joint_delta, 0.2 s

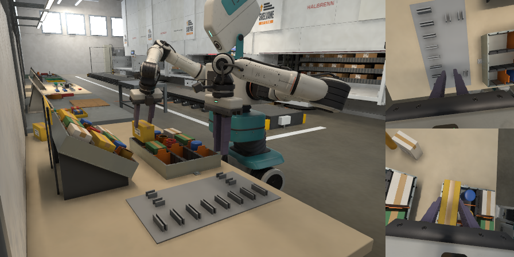R joints 119 8 -117 87 -69 91 -29, 466 -101 975, 5 -37 -93, -99 -12 0, 52. L joints 100 83 -82 123 101 -104 -132, 337 372 987, 0 0 -100, 12 -99 0, 24. Torso joints 330. Base. Camera 747 1058 1259, -40 -88 -25, -91 41 1

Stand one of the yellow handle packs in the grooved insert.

R468494484506477472521490 L500501500500500500500500 B500500500
